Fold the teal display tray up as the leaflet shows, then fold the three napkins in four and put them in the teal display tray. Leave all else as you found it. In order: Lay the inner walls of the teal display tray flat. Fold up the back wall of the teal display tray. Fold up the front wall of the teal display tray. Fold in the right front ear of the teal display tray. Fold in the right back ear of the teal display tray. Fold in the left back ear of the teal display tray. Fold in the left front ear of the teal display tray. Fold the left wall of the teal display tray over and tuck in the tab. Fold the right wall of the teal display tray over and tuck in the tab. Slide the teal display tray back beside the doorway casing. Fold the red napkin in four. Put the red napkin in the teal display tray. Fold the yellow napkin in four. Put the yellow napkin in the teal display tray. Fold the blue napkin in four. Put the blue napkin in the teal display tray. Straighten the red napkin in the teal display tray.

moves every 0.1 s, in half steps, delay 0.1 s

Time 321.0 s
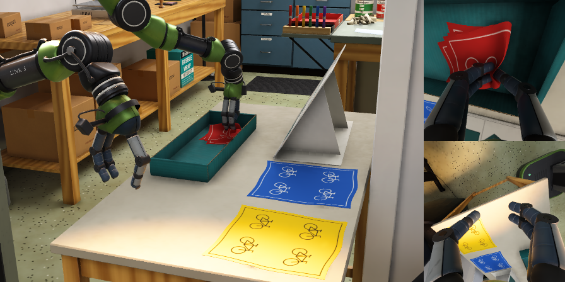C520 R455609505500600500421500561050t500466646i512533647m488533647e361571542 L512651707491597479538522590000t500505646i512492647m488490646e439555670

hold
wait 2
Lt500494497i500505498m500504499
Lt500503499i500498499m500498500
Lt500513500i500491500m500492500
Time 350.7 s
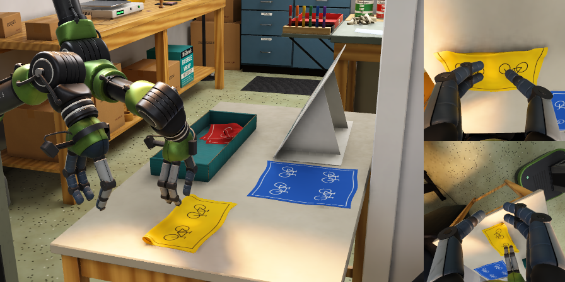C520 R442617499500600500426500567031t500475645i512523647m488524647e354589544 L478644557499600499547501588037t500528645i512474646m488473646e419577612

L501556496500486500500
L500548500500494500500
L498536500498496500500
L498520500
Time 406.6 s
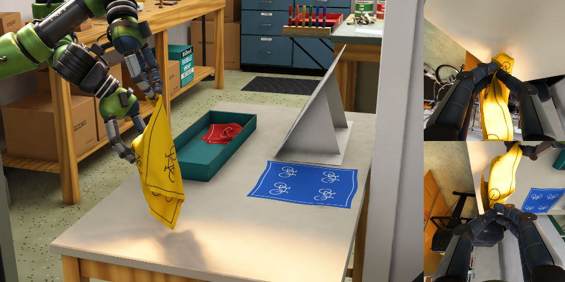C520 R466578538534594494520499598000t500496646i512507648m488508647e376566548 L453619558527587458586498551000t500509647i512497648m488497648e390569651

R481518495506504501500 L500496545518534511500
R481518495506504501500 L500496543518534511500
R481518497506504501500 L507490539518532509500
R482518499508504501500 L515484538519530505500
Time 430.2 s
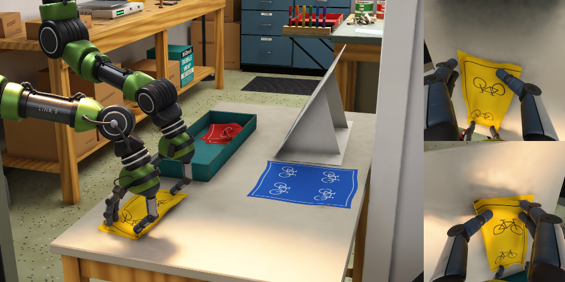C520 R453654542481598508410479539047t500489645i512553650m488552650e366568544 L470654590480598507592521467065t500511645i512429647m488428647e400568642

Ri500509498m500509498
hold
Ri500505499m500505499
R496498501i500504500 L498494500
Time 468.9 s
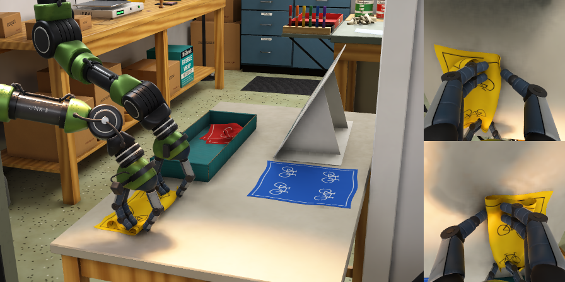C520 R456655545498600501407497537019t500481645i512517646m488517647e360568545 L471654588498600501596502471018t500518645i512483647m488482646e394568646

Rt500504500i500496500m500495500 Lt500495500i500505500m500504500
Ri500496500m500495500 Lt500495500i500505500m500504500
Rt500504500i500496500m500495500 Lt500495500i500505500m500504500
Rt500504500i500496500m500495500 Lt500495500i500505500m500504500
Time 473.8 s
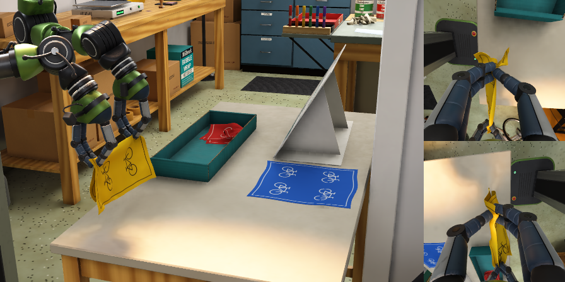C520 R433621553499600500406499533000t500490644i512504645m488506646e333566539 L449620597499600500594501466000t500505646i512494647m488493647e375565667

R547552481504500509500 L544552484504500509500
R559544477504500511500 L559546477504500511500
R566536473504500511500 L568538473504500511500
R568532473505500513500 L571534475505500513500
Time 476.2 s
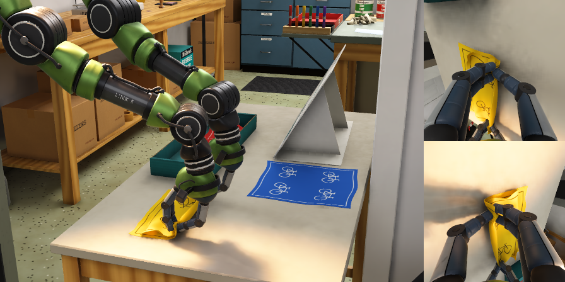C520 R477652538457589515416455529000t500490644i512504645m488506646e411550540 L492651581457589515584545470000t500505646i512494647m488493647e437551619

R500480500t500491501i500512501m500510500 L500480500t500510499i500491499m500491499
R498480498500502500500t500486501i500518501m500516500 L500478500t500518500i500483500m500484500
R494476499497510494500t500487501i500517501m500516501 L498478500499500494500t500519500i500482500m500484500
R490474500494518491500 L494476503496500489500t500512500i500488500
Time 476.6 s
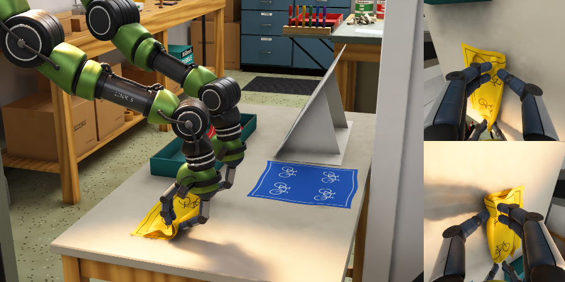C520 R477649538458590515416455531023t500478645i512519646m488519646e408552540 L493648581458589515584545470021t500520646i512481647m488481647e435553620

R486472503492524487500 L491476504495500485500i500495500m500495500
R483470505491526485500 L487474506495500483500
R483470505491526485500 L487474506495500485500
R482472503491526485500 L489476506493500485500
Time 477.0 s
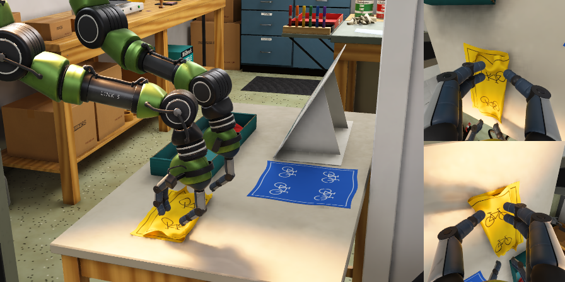C520 R476644538467593516418463543031t500475645i512524647m488523647e399558541 L492645582466593513588537469031t500525645i512476646m488477646e428558625

R484474503491526485500 L491476504493500485500
R485474505491526485500 L491476504493500485500
R487474505491526485500 L489476504495500483500
R487474505489528486500 L487476506495500483500
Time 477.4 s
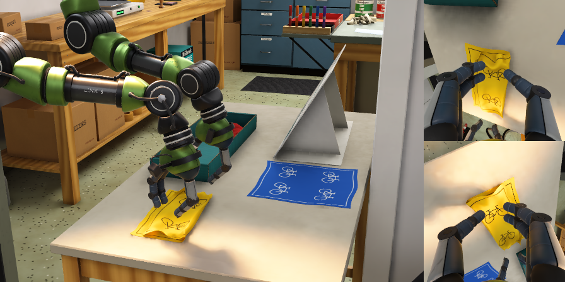C520 R474640539478596516423473558031t500475645i512524647m488523647e389562543 L491641582474596509591527468031t500525645i512476647m488477646e420562630

R485484507490532490500 L483484507495500487500
R483494509491536494500 L481492510496498491500
R481502508493538497500 L479500510497498493500
R481504508494538499500 L479502510499496494500
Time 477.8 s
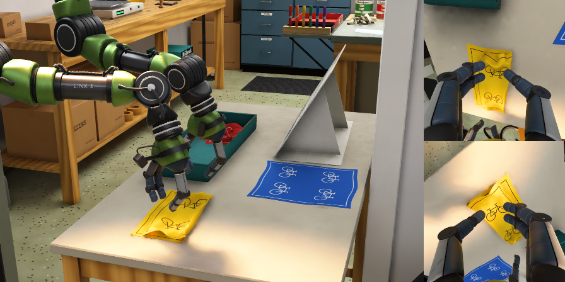C520 R471638539487598514434481573031t500475645i512524647m488523647e382565544 L488638583482598506593519468031t500525645i512476647m488477646e412565634

R479506508494538499500 L478504510499496494500
R479506508494540499500 L478504510499496494500
R479506508494540499500 L478506512497498494500
R479504508492540499500 L478504510497498494500
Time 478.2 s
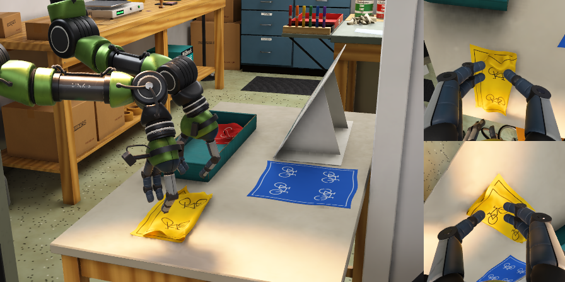C520 R468639541491599513456485588031t500475645i512524647m488523647e380565545 L484639585486599505594515470031t500525645i512476647m488477646e406567638

R479504508492538499500 L478506512499498494500
R479504508492538499500 L478504512499498492500
R479506508494538499500 L478506512499496492500
R479506506494540499500 L478504512497496493500
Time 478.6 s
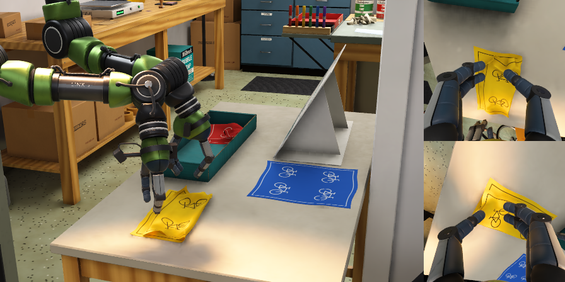C520 R465640542495599510477489597031t500475645i512524647m488523647e379565546 L481640587490599503595511471031t500525645i512476647m488477646e401568641

R479506508494540499500 L478504512
R479504508494540499500 L479502510497498494500
R481504508494538499500 L478504512499498494500
R481506508494538499500 L478504512499498492500
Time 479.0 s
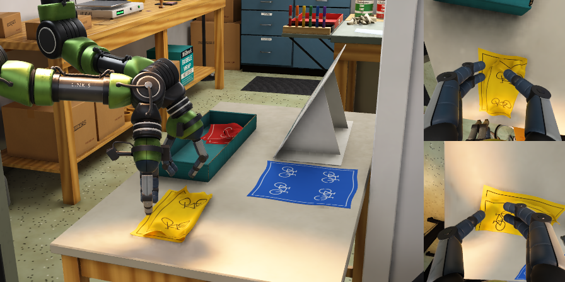C520 R462641543498600507501493600031t500475645i512524647m488523647e379565547 L478641589493600502596507472031t500525645i512476647m488477646e397568644

R481506508492540499500 L478504512499496494500
R479506508492540499500 L478504510497496493500
R481504508491540498500 L478504510
R481506508494536499500 L478504510499498494500
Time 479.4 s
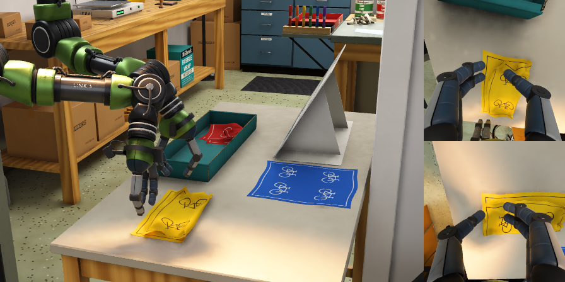C520 R458642544500600502524498597031t500475645i512524647m488523647e380565548 L474642591497600501597503474031t500525645i512476647m488477646e392569648

R487502505496526499500
hold
L496500501500500498500
R500500500
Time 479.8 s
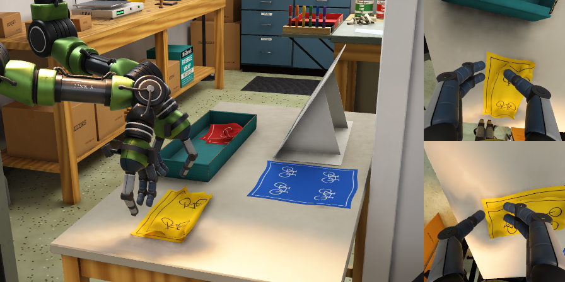C520 R457643545500600500535499594031t500475645i512524647m488523647e380565548 L472642592499600501597501475031t500525645i512476647m488477646e390569649

hold
L498498502
L500498500t500496500i500504500m500504500
R501496496502506498500 L504498497500502500500t500488500i500512500m500512500
R504492491501512494500 L511498494500504500500i500512500
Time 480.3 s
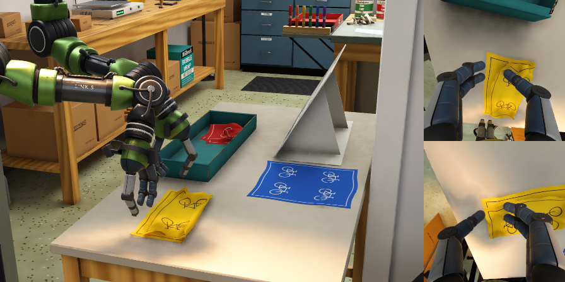C520 R457643545500600501535499594031t500475645i512524647m488523647e380565548 L472643592499600500597501475028t500523645i512478647m488478647e390569649

R511488482500524490500 L520498488500508502500t500498500i500502500m500501500
R516484477502532487500 L527498483500512502500t500494498i500505498m500505498
R519482472501538486500 L532498478500514502500t500498500i500501500m500501500
R521480470501540484500 L535500479500516502500t500493498i500506499m500506499
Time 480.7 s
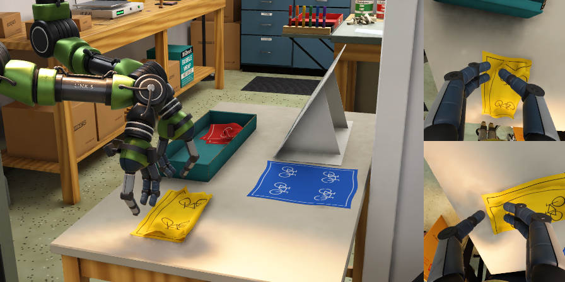C520 R459641542505600501545497589031t500475645i512524647m488523647e381565547 L475642590499600501596502471013t500516645i512485646m488485646e393569647

R518482468501542484500 L535500479500516502500t500491497i500508498m500508498
R518480468501542484500 L533500480500516502500t500500501i500502501m500502501
R519482470501542484500 L530504478500516502500t500499500i500501500m500501500
R519482470501542484500 L530506478500516502500t500505502i500497501m500497501
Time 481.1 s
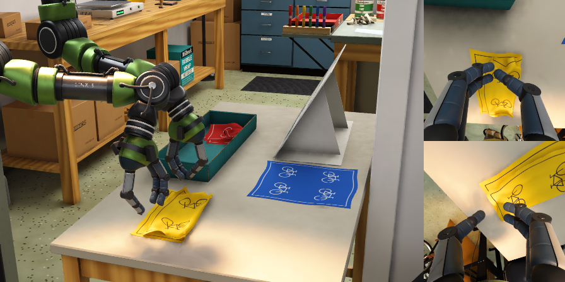C520 R463638537515599499565491575031t500475645i512524647m488523647e381565546 L482643586497600501592503462000t500507643i512492645m488492645e399568643

R521484470501540484500 L525514483500514502500t500502501
R523482469501540484500 L522518488500512500500i500499501m500499501
R521482470501540484500 L515526491500508500500
R521480470501542482500 L509534494
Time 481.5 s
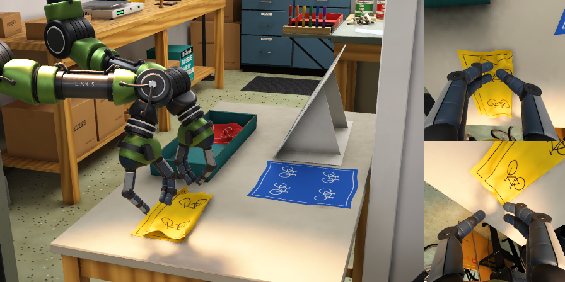C520 R468635531525597495582482555031t500475645i512524647m488523647e383564544 L487646583496600502588505453005t500511645i512489647m488489646e406567638

R519480470501542482500 L504538497
R519482470501540484500 L502538500
R516486477502532487500 L500532502
R513490481500524490500 L500522502
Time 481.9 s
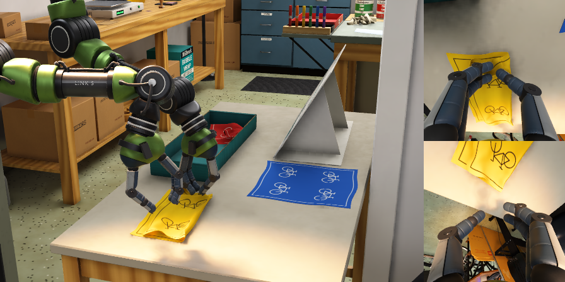C520 R472632525533594488590473533031t500475645i512524647m488523647e384564543 L488652582496600502588505452004t500511645i512490647m488490647e408566636

R506494491 L498512500
R501496496500506498500
hold
hold
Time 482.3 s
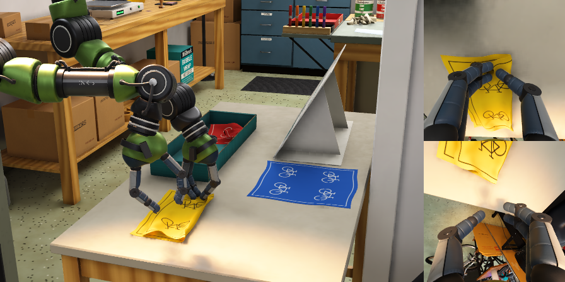C520 R473631524535593486592470526031t500475645i512524647m488523647e384564542 L488654582496600502588504452004t500511645i512490647m488490647e409566636

Lt500501501
hold
L498502500503500504500
L498502500503500507500
hold
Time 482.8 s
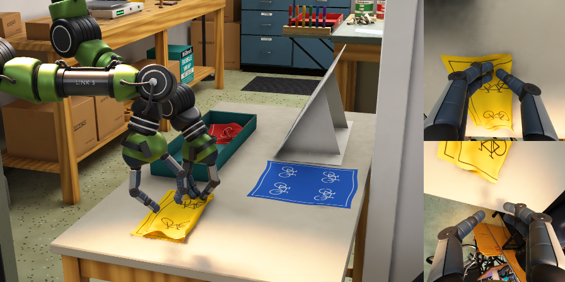C520 R473631524534593486592470526031t500475645i512524647m488523647e384564542 L488654582495600503588505452004t500511645i512490647m488490647e410566636

hold
L498502502502500502500t500502500
hold
hold
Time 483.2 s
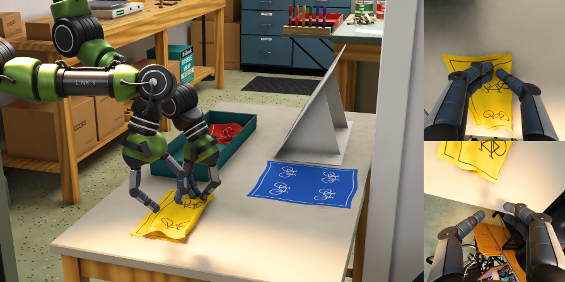C520 R473631523534593486592470526031t500475645i512524647m488523647e384564542 L488654582493600503588508453004t500511645i512490647m488490647e411566635

Li500496499m500496499
hold
Li500490503m500490503
Li500490503m500490503
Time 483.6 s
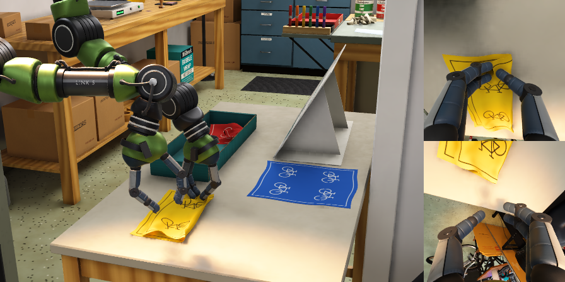C520 R473631523534593486592470526031t500475645i512524647m488523647e384564542 L488654582493600504588508453007t500511645i512487646m488487646e411566635

Li500490502m500490502
Li500490502m500490502
Li500490502m500490502
Li500490502m500490502
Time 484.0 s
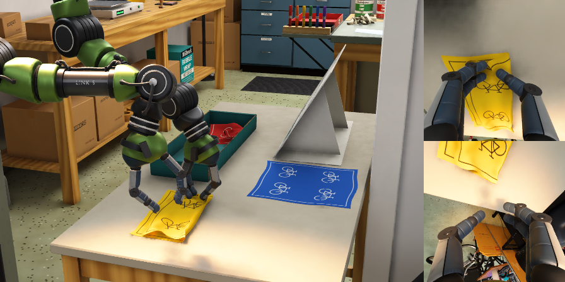C520 R473631523534593486592470526031t500475645i512524647m488523647e384564542 L488654582493600504588508453016t500511645i512478649m488477649e411566635

Li500490501m500490501
Li500490501m500490501
Li500490501m500490501
Li500490501m500490501
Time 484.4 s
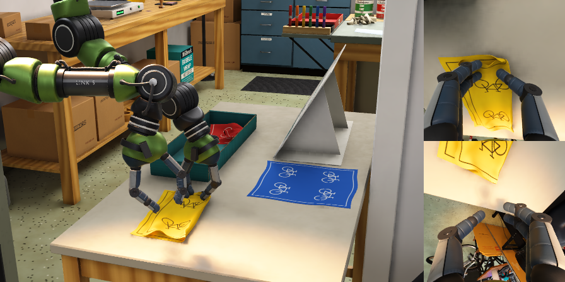C520 R473631523534593486592470526031t500475645i512524647m488523647e384564542 L489654582493600504588508453026t500512645i512469650m488469650e411566635

Li500490500m500490500
Li500490500m500490500
Li500490500m500490500
Li500490500m500490500
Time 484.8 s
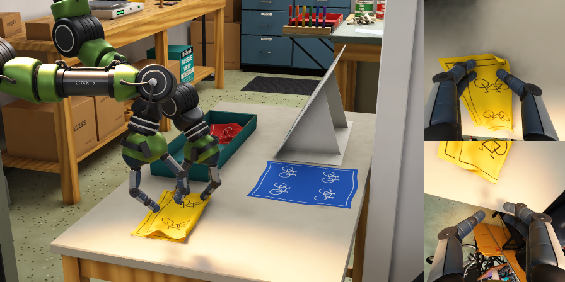C520 R473631523534593486592470526031t500475645i512524647m488523647e384564542 L488654582493600504588508453037t500512645i512457651m488457651e411566635

Li500490499m500490499
Li500490499m500490499
Li500490499m500490499
Li500490498m500490498
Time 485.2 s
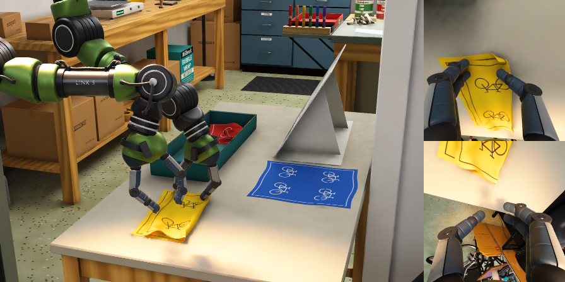C520 R473631524534593486592470526031t500475645i512524647m488523647e384564542 L488654582493600504588508453049t500512645i512445650m488446650e411566635

L498502500503500506500i500490498m500490498
L500502500506500511500i500491498m500490498
L500502500506500511500
Li500495499m500494499
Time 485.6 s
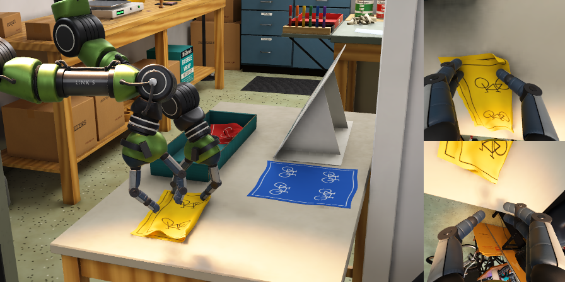C520 R473631524534593486592470526031t500475645i512524647m488523647e384564542 L489654582490599506587512453060t500512645i512434648m488434648e413565633

Li500495499m500495499
Lm500496499
R498498502 Li500497499
hold
Li500499499m500499499
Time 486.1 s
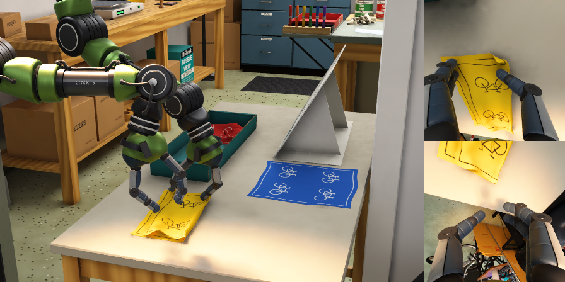C520 R473631524534593486592470526031t500475645i512524647m488523647e384564542 L489654582488599507587514453066t500511645i512428647m488428647e414565633

hold
Li500501499m500499499
Lm500500499
Li500502500m500501500
Li500504501m500502500
Lm500503500
Li500504500
Li500503500m500503500
Li500503500m500504500
hold
Lm500503500
